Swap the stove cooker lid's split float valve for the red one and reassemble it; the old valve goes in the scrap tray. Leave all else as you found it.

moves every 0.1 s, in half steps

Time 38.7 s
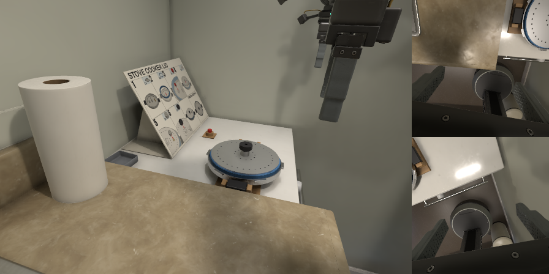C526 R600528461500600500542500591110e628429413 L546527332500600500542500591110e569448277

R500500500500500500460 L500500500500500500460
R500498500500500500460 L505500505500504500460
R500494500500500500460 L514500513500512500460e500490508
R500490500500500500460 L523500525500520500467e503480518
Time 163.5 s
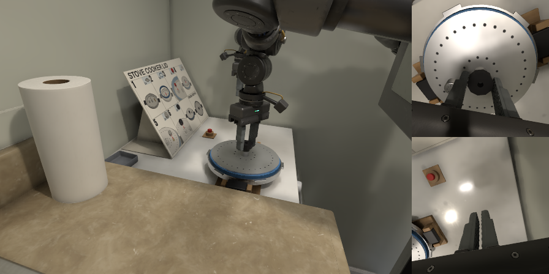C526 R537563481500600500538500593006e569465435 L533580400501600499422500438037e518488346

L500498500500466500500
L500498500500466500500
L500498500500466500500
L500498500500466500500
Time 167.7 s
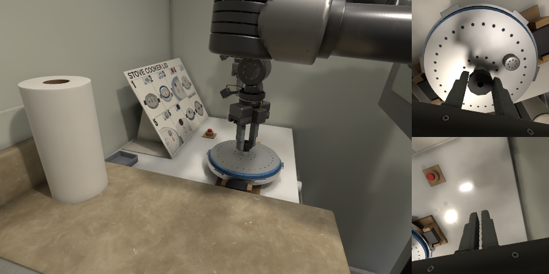C526 R537563481500600500538500593006e569465435 L533580400501600499581499558037e516500344

L500498500
hold
L502498500e502486502
L500496500
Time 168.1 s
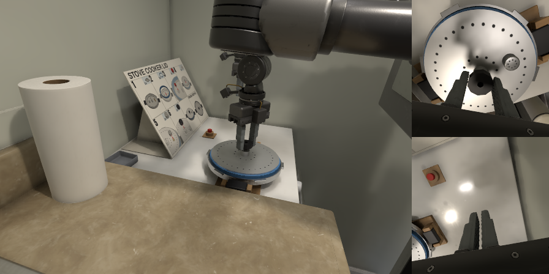C526 R537563481500600500538500593006e569465435 L533579400501600499581499558037e516498344

hold
L500496500e502486500
L502498500
L502496500e502482502
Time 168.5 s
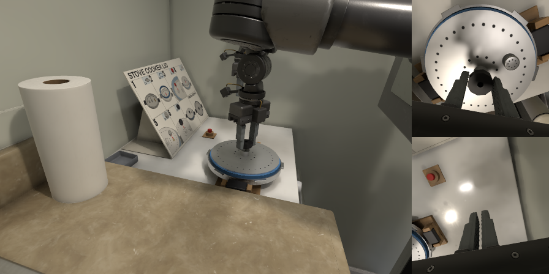C526 R537563481500600500538500593006e569465434 L533579400501600499581499558037e517495345

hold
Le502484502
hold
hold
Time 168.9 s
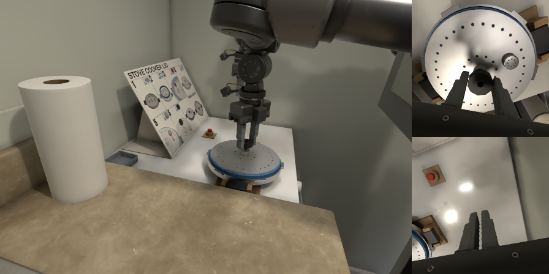C526 R537563481500600500538500593006e569465434 L533579400501600499581499558037e517493345

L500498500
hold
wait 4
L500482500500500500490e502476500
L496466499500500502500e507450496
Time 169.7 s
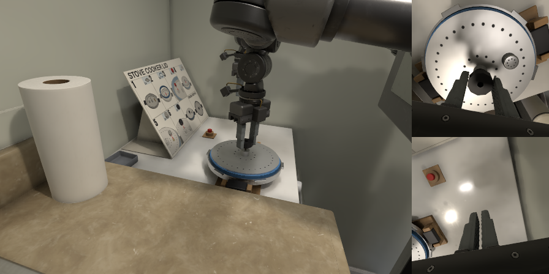C526 R537563481500600500538500593006e569465434 L533578400501600499581499558037e517492345

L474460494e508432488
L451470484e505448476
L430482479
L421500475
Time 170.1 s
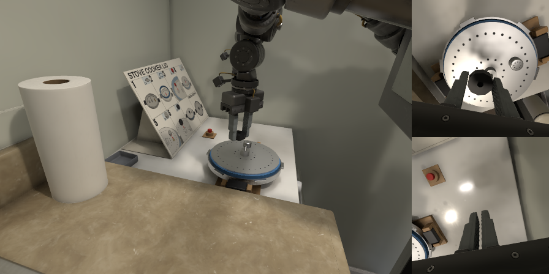C526 R537563481500600500538500593006e569465435 L526571398500600500582500558038e518482341

L417506476
L417508477
L421506479500500502500e494502483
L421506479
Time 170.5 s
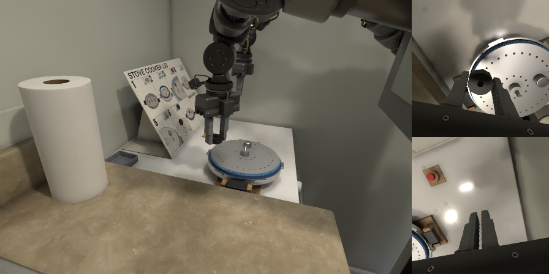C526 R537563481500600500538500593006e569465434 L509573393501600500581499558037e516483337

L419508477
L423516478
L439534483
L459554489
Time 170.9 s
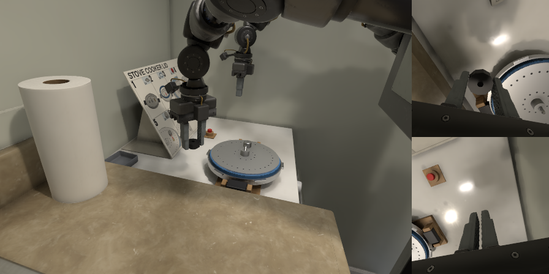C526 R537563481500600500538500593006e569465435 L496575390501600500581500558037e515486336

L478572495
L491580496
L498576498
L502568500
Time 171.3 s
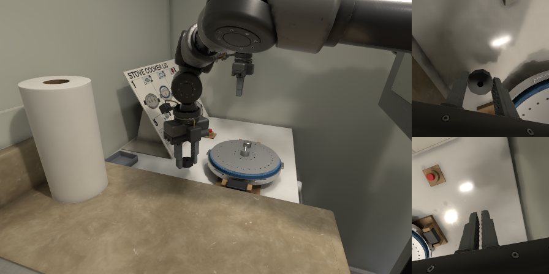C526 R537563481500600500538500593006e569465434 L492591388500600500581500558037e514496338

L500552502
L502536500
L500518500
hold
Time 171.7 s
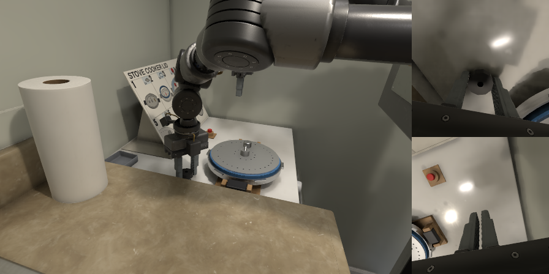C526 R537563481500600500538500593006e569465435 L492599389500600500581500558037e514502338

hold
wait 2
L500500502
L500502500
L500506500
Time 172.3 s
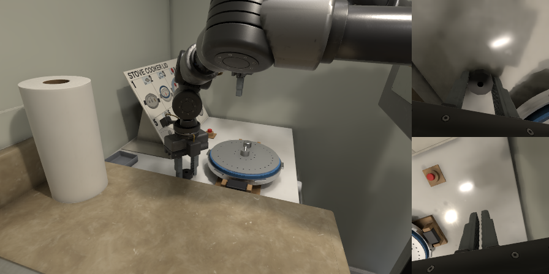C526 R537563481500600500538500593006e569465435 L492599389500600500581500558037e514502339

L500506500
L500500500
hold
hold
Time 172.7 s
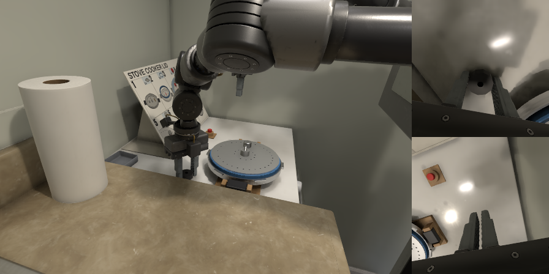C526 R537563481500600500538500593006e569465435 L492599389500600500581500558037e514503339

hold
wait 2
L502500500500500500514
L502500500500500500510
hold
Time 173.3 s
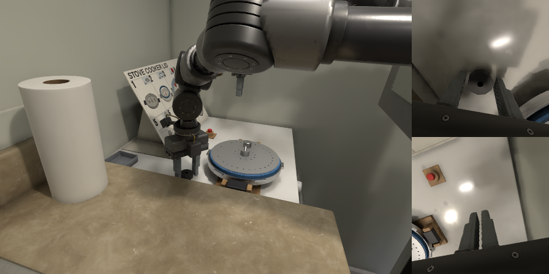C526 R537563481500600500538500593006e569465435 L492600389500600500581500558051e514503339

hold
hold
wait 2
L500488500
L500468500
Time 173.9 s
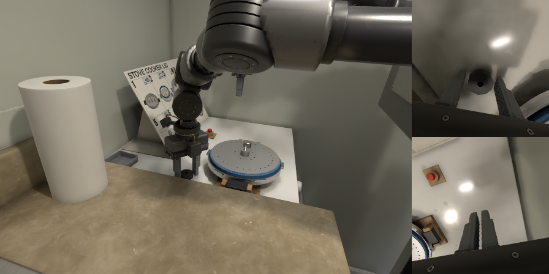C526 R537563481500600500538500593006e569465435 L492599389500600500581500558047e514502338

L500444500
L500424500
L502412502
L506410501
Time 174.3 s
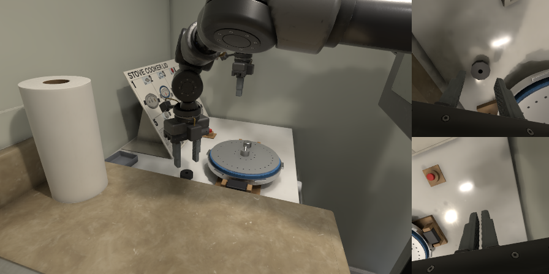C526 R537563481500600500538500593006e569465435 L492586389500600500581500558047e514494336

L523424513500506500500
L543446527500512500500e511458512
L562472541500516498500
L574486547500518498500e514478534
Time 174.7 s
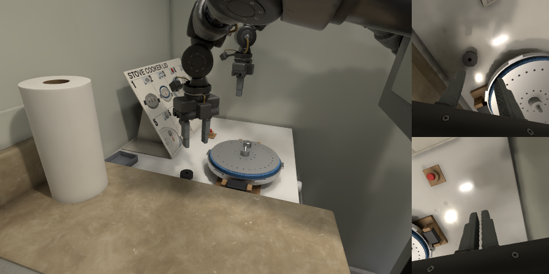C526 R537563481500600500538500593006e569465434 L499574393500600500585500553047e516485338

L578494548500520500500e517474539
L578494548500520500500
L578496546500518500500
L576496549500518500500
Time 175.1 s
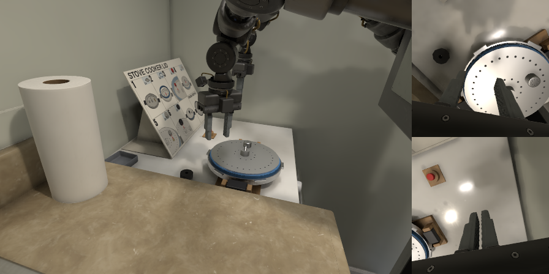C526 R537563481500600500538500593006e569465435 L514573402500600500591500541047e519482345

L576498549500520500500e521492551
L576500549500520498500
L573508541500516498500
L566522530500512500500
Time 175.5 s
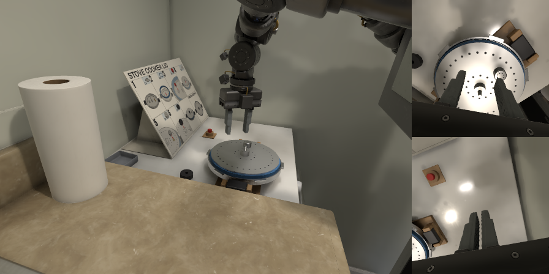C526 R537563481500600500538500593006e569465435 L529573411500600500596500529047e523481355

L553528517
L536528506
L521518502
hold
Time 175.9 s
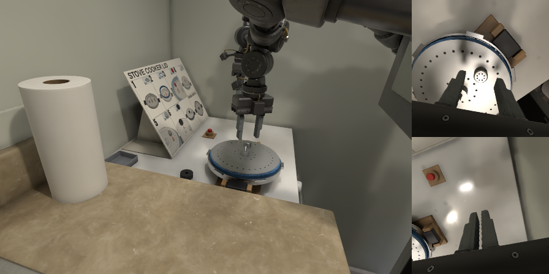C526 R537563481500600500538500593006e569465435 L537578414500600500596500527047e525485359

L502502500
hold
hold
L500506498500500498489
L500514498
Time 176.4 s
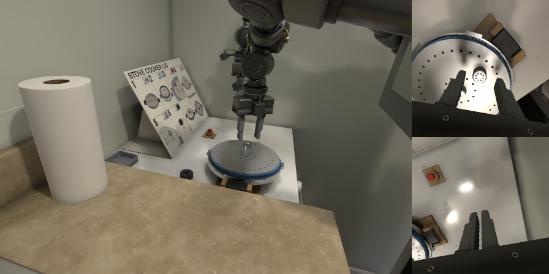C526 R537563481500600500538500593006e569465435 L537579414500600500596500527047e525485359

L500526498
L498530498
L500526498
L500518500502502500500
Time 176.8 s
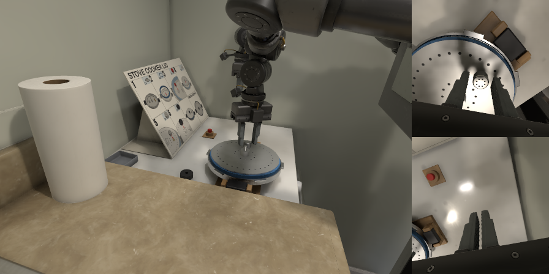C526 R537563481500600500538500593006e569465435 L537584413501600500596499527036e524489359

Le500500500
hold
hold
hold
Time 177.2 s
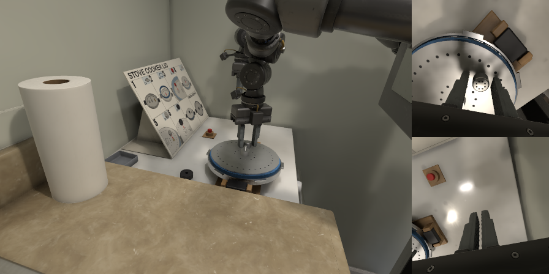C526 R537563481500600500538500593006e569465435 L537585413501600500597499526036e524489359

hold
L500500500500500500464
hold
hold
hold
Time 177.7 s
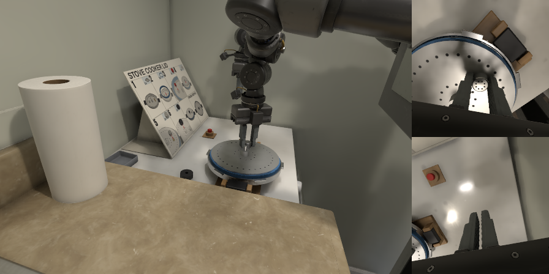C526 R537563481500600500538500593006e569465435 L537585413501600500597499526024e524489359

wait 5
L500498498
L500494498
L500492500
L500490500
L500488500
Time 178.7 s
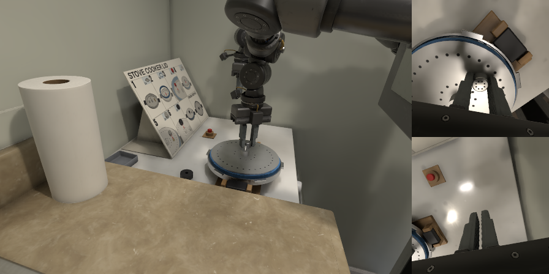C526 R537563481500600500538500593006e569465435 L537585413501600500597499526024e524489359

L500488500
L502494500
hold
hold
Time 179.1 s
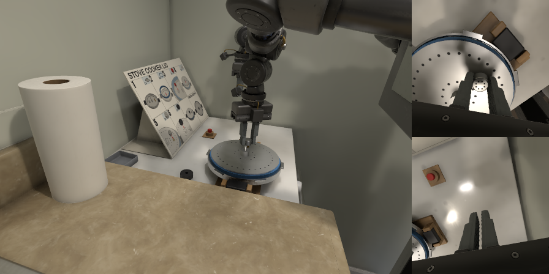C526 R537563481500600500538500593006e569465435 L537583413501600500597499526024e524488359

hold
hold
L500480500
L496462499
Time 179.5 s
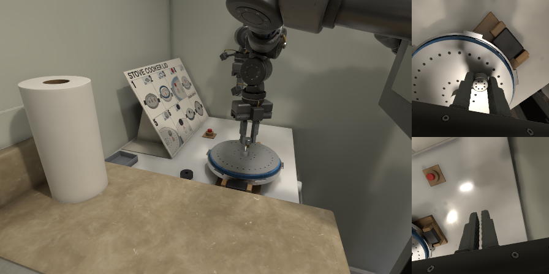C526 R537563481500600500538500593006e569465435 L537581413501600500597499526024e524487359

L473454500
L451462499
L428478500
L416494500
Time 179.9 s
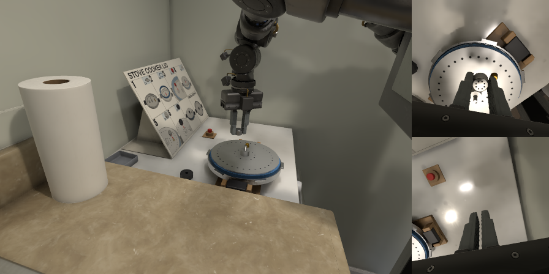C526 R537563481500600500538500593006e569465435 L527575413501600500597499526024e524483356

L410504502e500502502
L410506502
L413504503
L415506503
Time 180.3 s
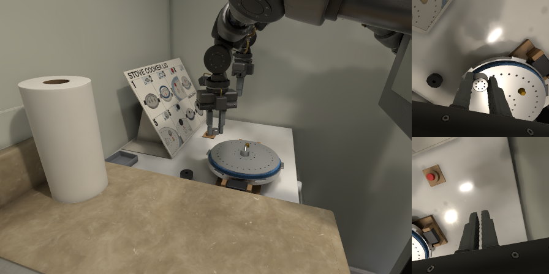C526 R537563481500600500538500593006e569465434 L509576414501600500597499526024e524484357

L416516502
L424528500
L451552501
L478572501
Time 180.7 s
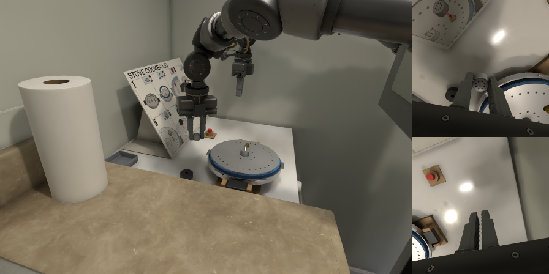C526 R537563481500600500538500593006e569465434 L497583414501600500597499526024e525491362

L496580501
L500574500
L502556498
L500540498
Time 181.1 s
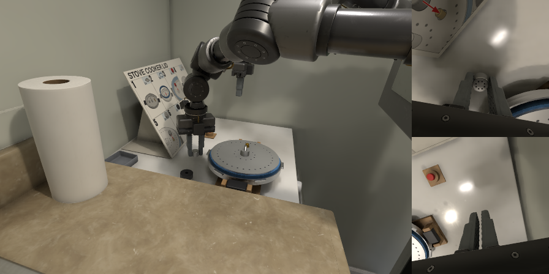C526 R537563481500600500538500593006e569465434 L496596414501600500597499526024e526501365

L500520500
L502508500
hold
hold
hold
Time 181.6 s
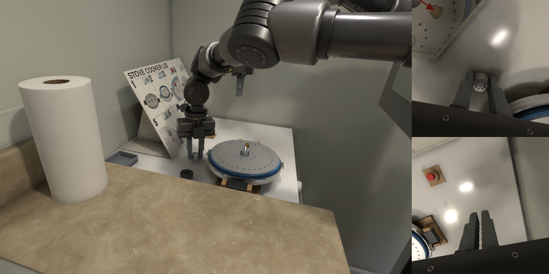C526 R537563481500600500538500593006e569465435 L496598414501600500597499526024e526503365

L500500500
L500502500
L500504500
L500506500
L500506500
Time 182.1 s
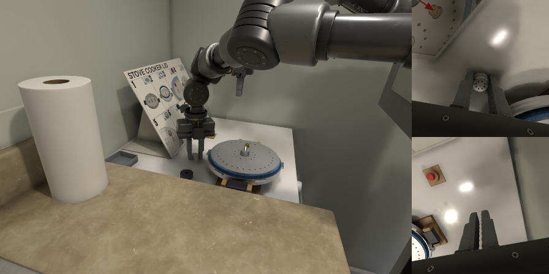C526 R537563481500600500538500593006e569465435 L496599414501600500597499526024e526504365

L500506498
L500506498
L500506500
hold
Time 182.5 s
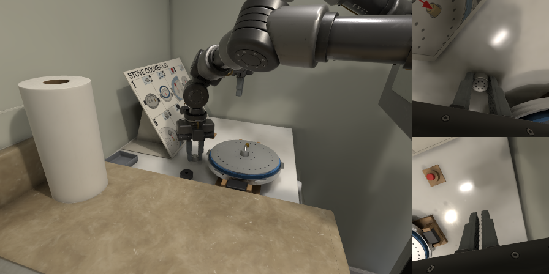C526 R537563481500600500538500593006e569465435 L496600414501600500597499526024e526505365

L502504500
L502502500
L500500500
L500500500
hold
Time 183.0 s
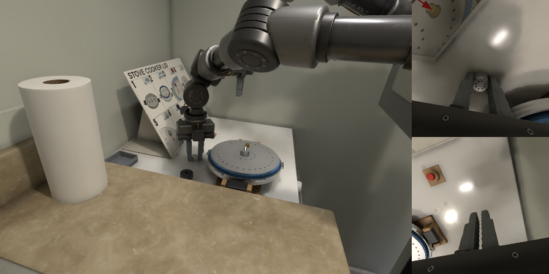C526 R537563481500600500538500593006e569465435 L496600414501600500597499526024e526505365

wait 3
L500500500500500500515
L502500500500500500514
hold
hold
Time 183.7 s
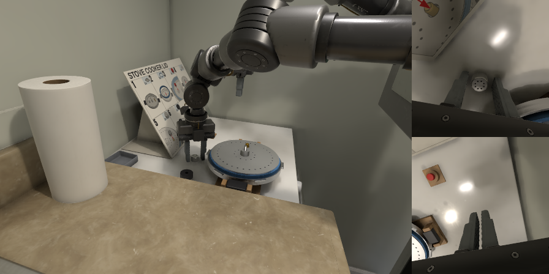C526 R537563481500600500538500593006e569465435 L497600414501600500597499526038e526505365

hold
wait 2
L500484500
L500466500
L498438500
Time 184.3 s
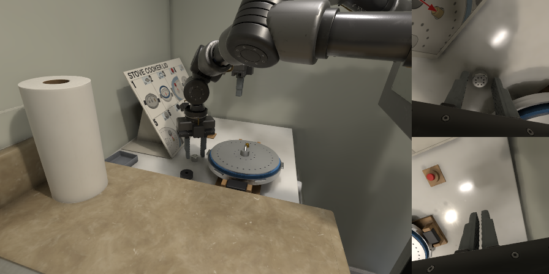C526 R537563481500600500538500593006e569465435 L496596414501600500597499526038e526503364

L500418500
L506406499
L514408497500502500500
L536428488500510500500
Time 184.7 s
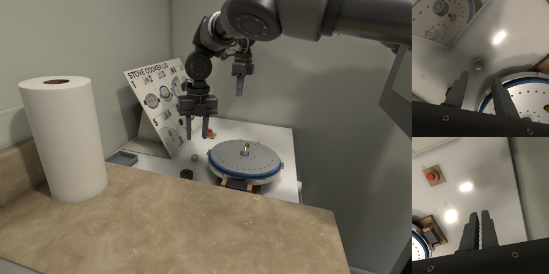C526 R537563481500600500538500593006e569465435 L498579414500600501597500525038e525491361

L563456478500518500500e486446456
L583478469500526498500
L591488467500528498500
L593492467500526498500
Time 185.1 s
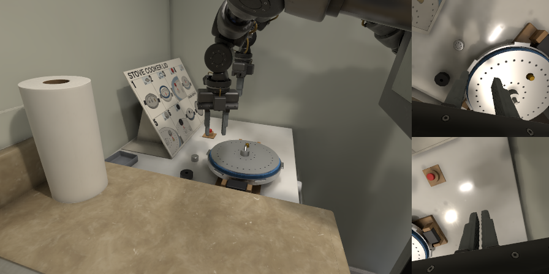C526 R537563481500600500538500593006e569465435 L514574408500600501600500509038e522483352

L593494467498526498500
L585498469498524498500
L577506470500522500500e497490484
L560514476500514500500
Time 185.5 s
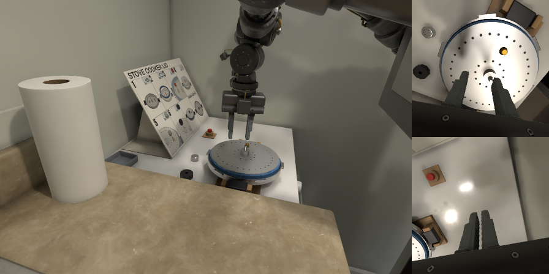C526 R537563481500600500538500593006e569465435 L529574402500600500600500493038e520480347

L541520483
L523518491500502498500
hold
hold
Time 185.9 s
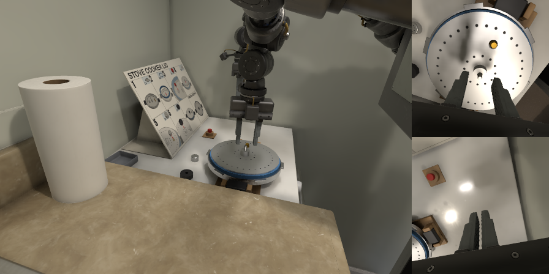C526 R537563481500600500538500593006e569465435 L533577400500600500600500492038e520481347

hold
L500506500500506500500
L500512500500512500500
L500522500500520500500
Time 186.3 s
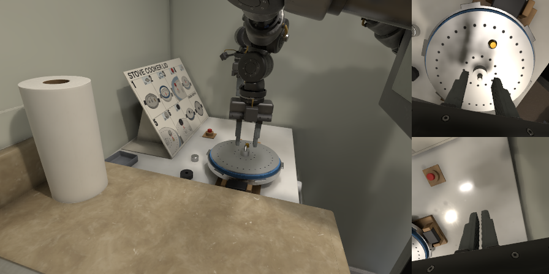C526 R537563481500600500538500593006e569465435 L533578400500600500599500487038e520482347

L500526500500524500500
L500530500500526500500
L500528498500526500500
L500522498500520500500
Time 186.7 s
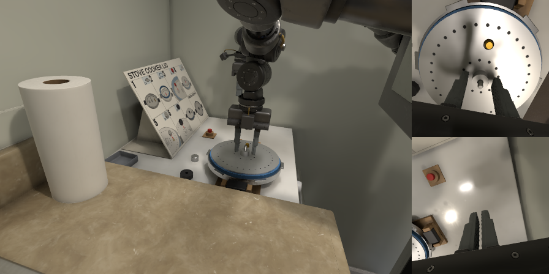C526 R537563481500600500538500593006e569465435 L533584400501600500595499469038e519485348

L502514500500514500500
hold
L500502500
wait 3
L500500500500500500462
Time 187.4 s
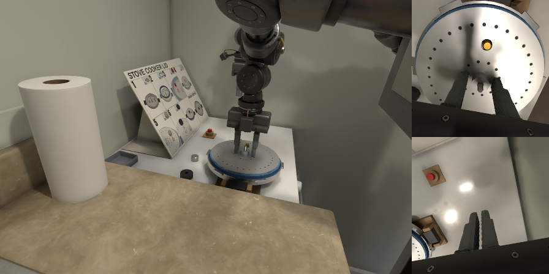C526 R537563481500600500538500593006e569465435 L533585400501600500594499466038e519487348

hold
hold
hold
hold
